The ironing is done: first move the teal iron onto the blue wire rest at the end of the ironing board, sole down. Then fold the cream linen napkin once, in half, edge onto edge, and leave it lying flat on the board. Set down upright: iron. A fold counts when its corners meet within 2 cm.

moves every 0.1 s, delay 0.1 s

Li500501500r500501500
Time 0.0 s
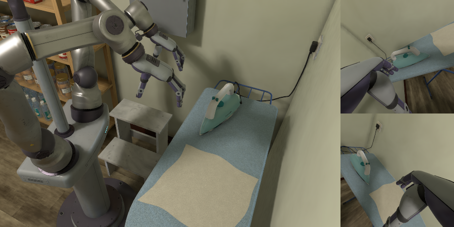C542 R492620400499600500599501489105t516488636i528615637m506616638r482616634 L496646486500600500401500510106t517512636i528385637m505384638r482384634

L506500498499502500500t500494501i499506501m500506500r501506500
L516501495497504500500t500489501i499511501m500512500r501512500
L528502491494507501500t500489501i499513500m500512500r501512500
L539502488492510502500t500489500i499511500m500511500r501511500
L547503485491512501500t500491501i500504500m500502500r500505500
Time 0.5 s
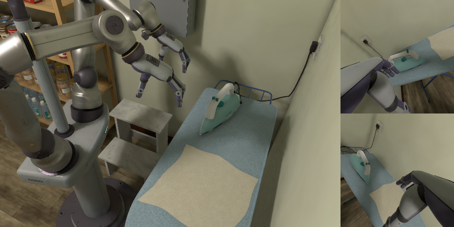C542 R492620400499600500599501489105t516488636i528615637m505616638r482616634 L505647483498600494402499519088t517501637i527398638m505396638r483396634

L551503484490513501500t500499500i500501500m500502500
L553503483489513501500t500497500i500502500m500501500r500501500
L553503483489513501500t500485499i499510500m500506499
L552503483489513501500t500500499i500501500m500502500r500501500
L550503483489513501500t500494500i500504500m500504500r500501500
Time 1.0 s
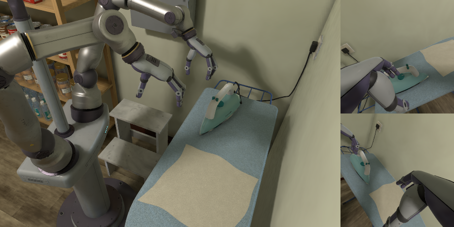C542 R492620400499600500599501489105t516488636i528615637m505616638r482616634 L533649474491597476409502541069t517489637i526405638m506401637r484400634

L546502485490512500500t500508500i500495500m500499501
L540502487492510500500m500499500
L533501490493508500500
L526501492494506500500
L515499496497503500500
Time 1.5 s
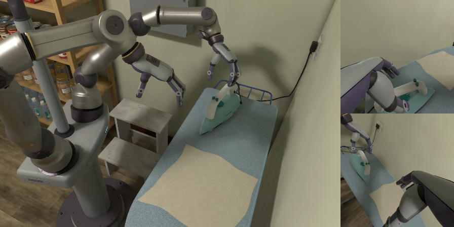C542 R492620400499600500599501489105t516488636i528615637m506616638r482616634 L554650466483592464419508558077t517495637i527402638m505401638r484400634

L506499498499501500500
hold
hold
L500510497t500497500i500502500m500503500r500503500
L500521495t500496500i500503500m500505500r500505500
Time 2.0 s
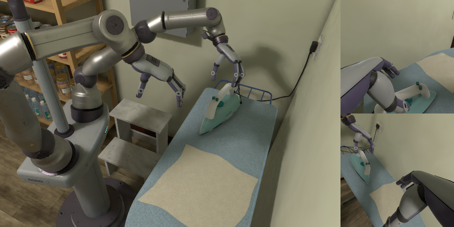C542 R492620400499600500599501489105t516488636i528615637m505616638r482616634 L557650465482591463420508559078t517495637i527402638m506401638r484401634

L499528493t500496500i500503500m500505500
L499529493t500496500i500504500m500505500r500505500
L499524494500499500500t500496500m500505500r500505500
L499518495t500496500i500504500m500505500r500505500
L499508497t500496500i500504500m500505500r500505500
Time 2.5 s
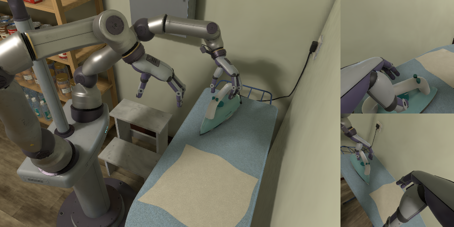C542 R492620400499600500599501489105t516488636i528615637m505616638r482616634 L556664461482591462419508558066t517490637i526406638m505408638r485408634

L500503499t500496500i500504500m500505500r500505500
Lt500496500i500504500m500505500r500505500
Lt500496500i500505500m500505500r500505500
Lt500496500i500505500m500505500r500505500
Lt500496500i500505500m500505500r500505500
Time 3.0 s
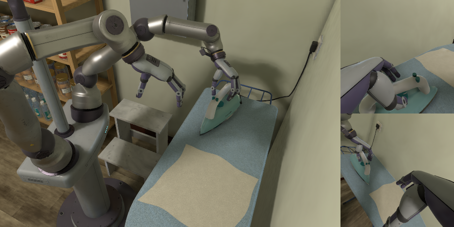C542 R492620400499600500599501489105t516488636i528615637m505616638r482616634 L556666461482591462419508558055t517484637i526412638m506415638r485415634

Lt500496500i499506500m500505500r500505500
Lt500496500i499506500m500505500r500505500
Lt500496500i499506500m500505500r500505500
Lt500495500i499506500m500505500r500505500
Lt499495500i499506500m500505500r500505500
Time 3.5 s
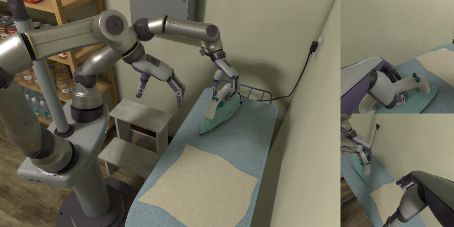C542 R492620400499600500599501489105t516488636i528615637m506616638r482616634 L556666461482591462419508558039t517478637i525421638m505424638r486423634

Lt499495500i499507500m500505500r500505500
Lt500495500i499507500m500505500r500505500
Lt500495500i499507500m500505500r500505500
Lt500499500i499507500m500505500r500505500
Li500502499m500505500r500505500
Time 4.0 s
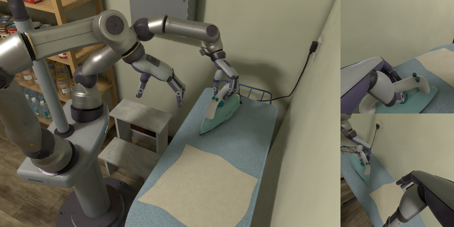C542 R492620400499600500599501489105t516488636i528615637m506616638r482616634 L556666461482591462419508558026t516473637i524430639m506430638r487430634

Lm500505500r500505500
Lt501490498i499507498m500501499r501506500
Lt502477494i499515496m500504497
Lt503466489i498521493m500508496
Lt504464487i498523491m500510495r500506498
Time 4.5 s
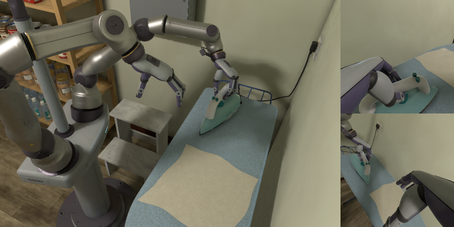C542 R492620400499600500599501489105t516488636i528615637m505616638r482616634 L556666461482591462419508558023t516472637i524432639m505433638r487437634

Li498523491r501507497
hold
hold
Li498523491r500505498
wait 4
L500498500
hold
hold
L501491502500499500500
L501482504500496500500
L502471509500492499500
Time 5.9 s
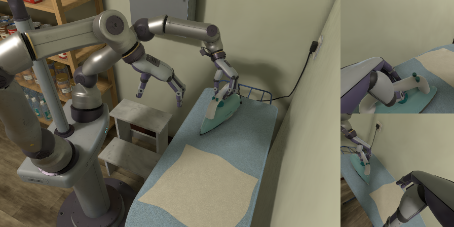C542 R492620400499600500599501489105t516488636i528615637m506616638r482616634 L556666461482591462419508558021t516471637i524432639m506434637r487438634

L502463514500488499500
L503466519500484499500
L503471522500482500500
L503478523500482500500
L502481523501481500500
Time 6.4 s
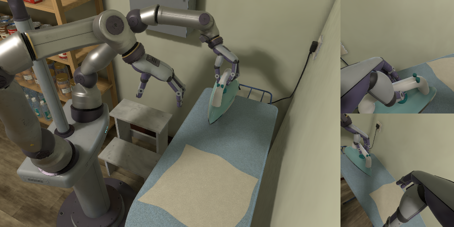C542 R492620400499600500599501489105t516488636i528615637m506616638r482616634 L558651469492591459407508537021t516471637i524433639m506434637r487438634

L502483524501481500500
L503484523500481499500
L503485524500481499500
L503485523501481500500
L502485523501481500500
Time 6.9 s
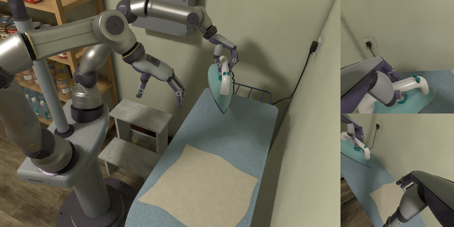C542 R492620400499600500599501489105t516488636i528615637m506616638r482616634 L560644481507591459400509503021t516471637i524433639m506434637r487438634

L502485523500481500500
L503486525500481500500
L504487525501481500500
L504487527501481500500
L504488528500480500500
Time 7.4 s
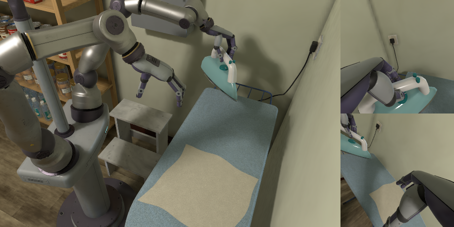C542 R492620400499600500599501489105t516488636i528615637m506616638r482616634 L562638494520591464406509468021t516471637i524433639m506434637r487438634

L505490530500480500500
L506491532500481500500t506464486m500509496r500506497
L507493535500481500500
L508496537501481500500
L511501536501481500500
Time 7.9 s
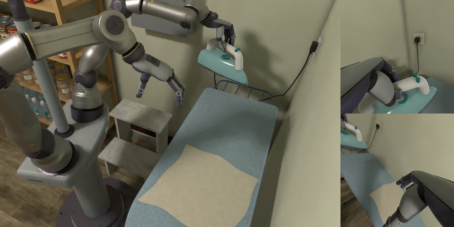C542 R492620400499600500599501489105t516488636i528615637m506616638r482616634 L566635512532591473423508437021t516471637i524433639m506434637r487439634

L515508533500482500500
L521522520500486500500
L525535506501490500500
L524541493501494500500
L521540486
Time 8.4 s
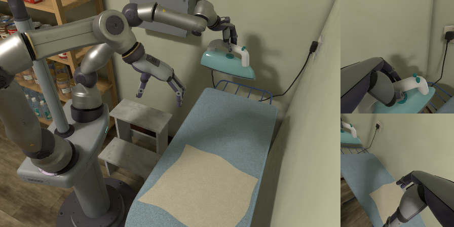C542 R492620400499600500599501489105t516488636i528615637m505616638r482616634 L577645525538591484444509417021t516471637i524432639m505434637r487439633

L516537486
L511534490
L506527494
L503521497
L501515499
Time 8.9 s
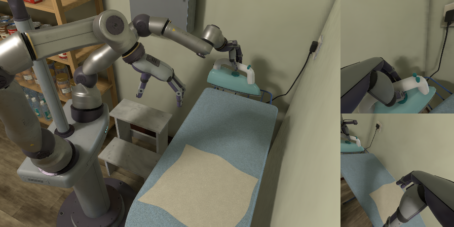C542 R492620400499600500599501489105t516488636i528615637m505616638r482616634 L585665520538591485446509416021t517471637i524432639m506434637r487439633

L499509500
L499504499
L499503499
hold
hold
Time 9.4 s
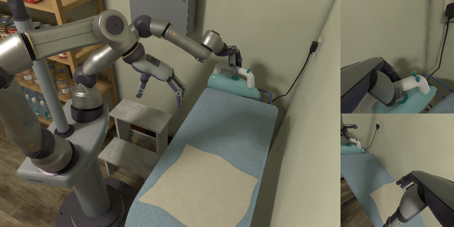C542 R492620400499600500599501489105t516488636i528615637m505616638r482616634 L585671519539591485446509416021t517471637i524432639m505434637r487439634

hold
hold
hold
Lt503468487i498524490m500507497r500503499
hold
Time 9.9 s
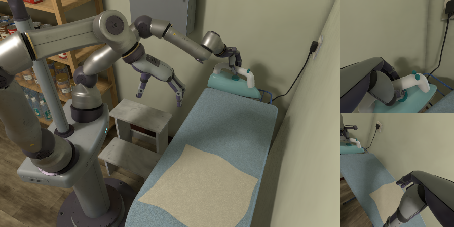C542 R492620400499600500599501489105t516488636i528615637m506616638r482616634 L585672519538591484446508417016t518467636i524433639m505437636r487441633

hold
hold
hold
hold
hold
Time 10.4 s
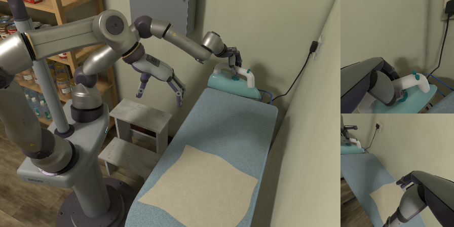C542 R492620400499600500599501489105t516488636i528615637m506616638r482616634 L585672519538591485446509416015t517467636i524433639m506437637r487441633

hold
hold
hold
Lt503470489i498524490r500504499
hold
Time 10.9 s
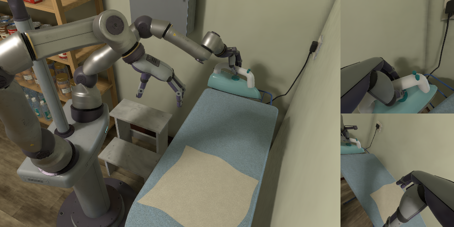C542 R492620400499600500599501489105t516488636i528615637m506616638r482616634 L585672519538591485446509416015t517467636i524433639m506437637r487441633

hold
hold
hold
hold
hold
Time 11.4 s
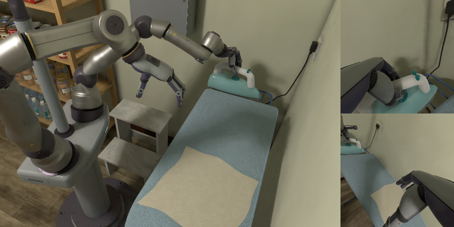C542 R492620400499600500599501489105t516488636i528615637m505616638r482616634 L585672519538591485446509416016t517467636i524433639m506437637r488441633

hold
hold
hold
hold
hold
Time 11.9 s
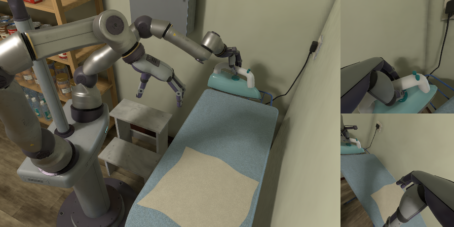C542 R492620400499600500599501489105t516488636i528615637m506616638r482616634 L585672519538591485446509416016t517467636i524433639m506437637r488441633

hold
hold
hold
hold
Lt502470488i498524490m500504498r500504498
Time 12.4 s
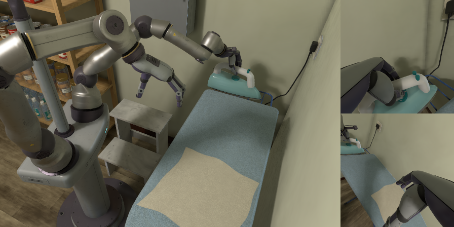C542 R492620400499600500599501489105t516488636i528615637m505616638r482616634 L585672519538591485446509416016t517467636i524433639m505437637r488441633

hold
hold
hold
hold
hold
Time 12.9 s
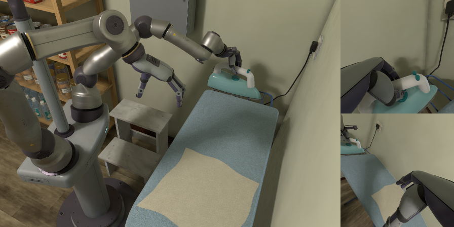C542 R492620400499600500599501489105t516488636i528615637m505616638r482616634 L585672519538591485446509416015t516467636i524433639m505437637r488441633

hold
hold
hold
hold
hold
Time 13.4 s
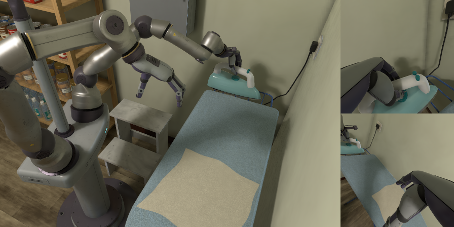C542 R492620400499600500599501489105t516488636i528615637m506616638r482616634 L585672519538591485446509416015t516467636i524434639m505437637r488441633

hold
hold
hold
hold
hold
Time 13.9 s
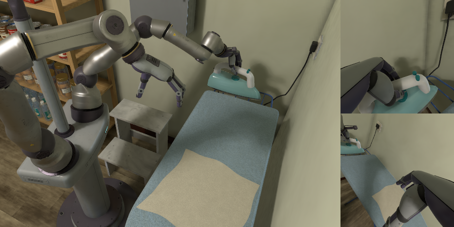C542 R492620400499600500599501489105t516488636i528615637m506616638r482616634 L585672519538591485446509416015t516467636i524434639m506437637r488441633

hold
hold
hold
hold
Lt503473490i498522491r500503499
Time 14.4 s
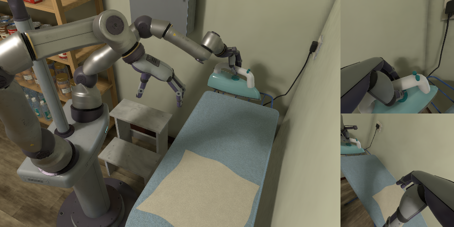C542 R492620400499600500599501489105t516488636i528615637m506616638r482616634 L585672519538591485446509416015t516467636i524434639m506437637r488441633

L500499500t501487497i499510497m500502500r500501499
Lt500501500i500499500m500499500r500499500
L500498500
L499498500t500501500i500498500m500498500r500498500
L499498500t500501500i500498500m500498500r500498500
Lt501502499i500497499m500496499r500496500
Lt501507500i501489499m500487500r499486500
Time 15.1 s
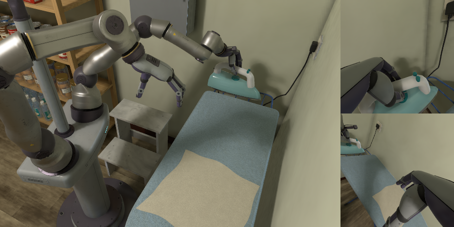C542 R492620400499600500599501489105t516488636i528615637m506616638r482616634 L585671519539591485446509416022t515471637i524431639m506434637r487438633

Lt501513499i501486499m500481499r498480500
Lt501518500i502483500m500480501r498479500
Li501486500m500484501r499484500
Lt500507501m500491501r499488500
L500502500t500501500
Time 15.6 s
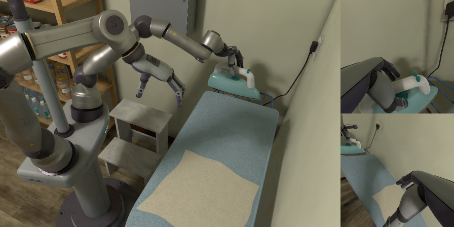C542 R492620400499600500599501489105t516488636i528615637m506616638r482616634 L585671519538591485446509416063t517490636i526410638m506410638r485413633

L500503500i500499500m500499500
Lt500499500
hold
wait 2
R501504495499502500500t500505501i499495501m500494500r500495500 L496488501
R503508489499503500500t500511501i499489501m500489500r501489500 L492474501500501500500
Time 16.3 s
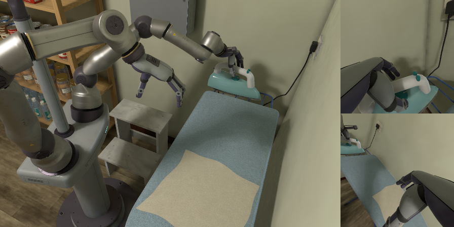C542 R492620400499600500599501489105t516488636i528615637m506616638r482616634 L585672519538591485446509416065t516489637i526408638m506408638r484408633

R504511485499504500500t500511501i499487500m500488500r501488500 L490463494500503500500
R505513483498505500500t500512500i499489500m500488500r501489500 L489459483501506501500
R506516478498507500500t500511500i499490500m500488500r501489500 L491463465502512501500
R507519475498508499500t500511500i500495500m500489500r501489500 L494474450502516502500
R508521473497508499500t500514500i499491500m500496500r501493500 L496480442503517501500
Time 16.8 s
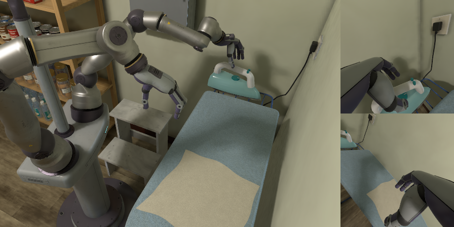C542 R494627391499600497598501480079t517504637i527599638m505599638r484600634 L580654512536592482437510423065t516489637i526408638m505408638r484408633

R507522472497508500500t500501500i500500499m500499500r500499500 L496483440503518501500
R507523472498508500500t500500499i500499500m500499500r500499500 L495486440503518501500
R508524472498508499500t501520497i499488499m500491499r500499500 L494487439504519500500
R507525472498507499500t500499500i500497500m500498500 L492490439504519500500
R507525473498507500500t500497500 L491495440504518501500
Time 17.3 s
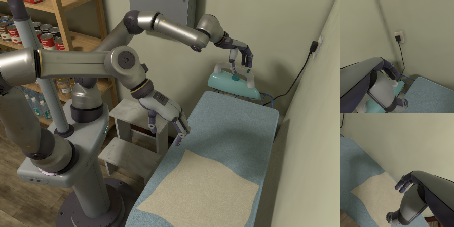C542 R498639376499600493594499466062t517514636i526592638m505592638r484594634 L577645479528593478415513449065t516489637i526408638m505408638r484408633

R507525473498507500500 L488498438505519501500
R507525475499507500500t500495500 L487503440505520501500
R507527475499506499500 L485508440506520502500
R508527476499505499500 L483514442507519502500
R508527476500505500500 L481518444507519502500
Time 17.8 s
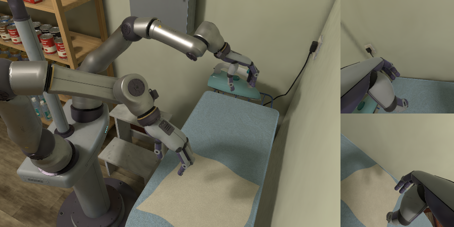C542 R502653361498600491589498454064t517511637i526591638m506592638r484593634 L570645446517596479402514484065t516489637i526408638m506408638r484408633

R509529477501505500500 L480523446507519503500
R509528479501505499500 L479528448507519503500
R508527481501505499500 L478531450507519503500
R508526483501504499500 L478534451507519503500
R508524485502503499500 L479535453507518503500
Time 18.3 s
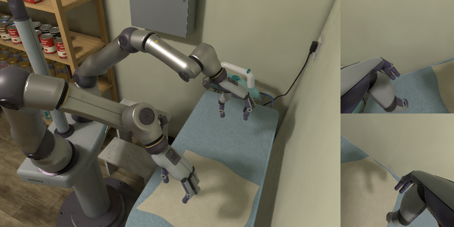C542 R506668349497600492584498446064t517511637i526591638m506592638r484593634 L558659417507599489403509521065t516489637i526408638m505408638r484408633

R507522486502502499500 L480535456507517502500
R507519488502502499500 L481534458506516501500
R506516491 L485529465504513501500
R506514492501501500500 L488526469503511501500
R505512493502502500500 L491520475502509500500
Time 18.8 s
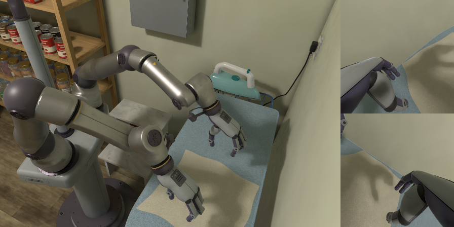C542 R510680342498600496582499443064t517511637i526591638m505592638r484593634 L548677394502600500414502550065t517489637i526408638m506408638r484408633

R504509495 L493515480501507500500
R502505497 L496508490
L499503497500501500500
L500499500
hold
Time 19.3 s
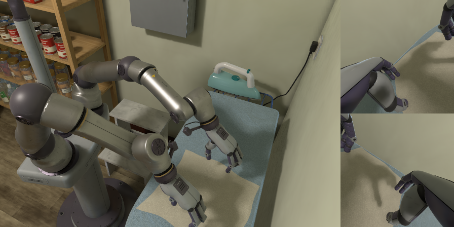C542 R512684340498600498581500441064t517511637i526591638m506592638r484593634 L545684386502600502419500559065t516489637i526408638m505408638r484408633

hold
hold
hold
L501499500
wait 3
R500507499 L500508499
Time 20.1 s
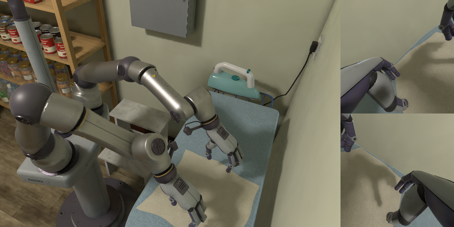C542 R512684340498600498581500441064t517511637i526591638m506592638r484593634 L545683386502600502419500559065t516489637i526408638m506408638r484408633

R500514497 L500515499
R500519496 L501520499
R500518497 L501519499
R500515499 L501517499
R500510500 L501511500
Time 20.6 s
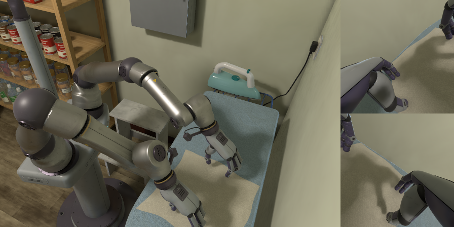C542 R512691339498600498581500441064t517511637i526591638m506592638r484593634 L545691385501600502419500559065t517489637i526408638m505408638r484408633

R500505500 L500505500
R500502500
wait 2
L500501500
R500502500 L500502500
L500504500
R500503500 L500505500
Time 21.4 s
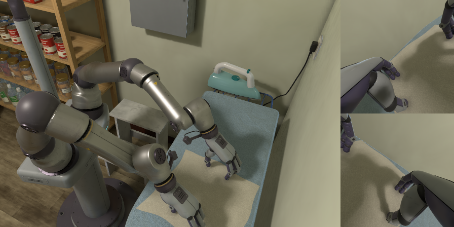C542 R512694339498600498581500441064t517511637i526591638m505592638r484593634 L545694385502600502419500559065t516489637i526408638m506408638r484408633

R500504500
hold
hold
Lm500501500
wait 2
Rt500499501 Lt501497500i499511500m500512500r501511500
Lt502485500
Li499510500
L500506500
R500504500
